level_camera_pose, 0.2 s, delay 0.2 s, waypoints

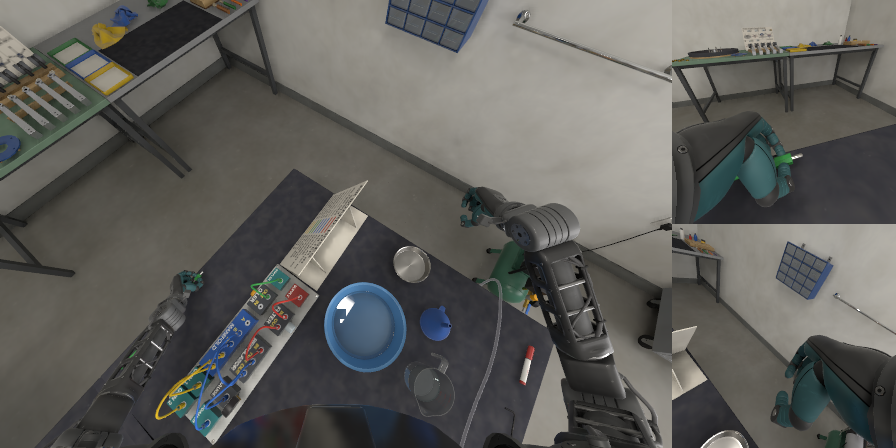R 348 566 253, -16 99 4, 24 0 97, 12, tips 17 28 107, 17 66 107, 7 44 74, -10 41 66. L -553 924 129, 28 87 41, 82 0 -57, 2, tips 17 -34 106, 19 -57 108, 7 -44 68, -10 -41 60. Base. Head 0 69. Camera 947, 0 93 36, 100 0 0
R587642313484599504524500597012t500500500i500500500m500500500r500500500 L362731282528587541582500443002t500500500i500500500m500500500r500500500 B500500500 E500500

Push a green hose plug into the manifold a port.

R587641313484599504524500597012r500500499 L362729282528587541582500443000t501492497i501508496m500499495r499498496
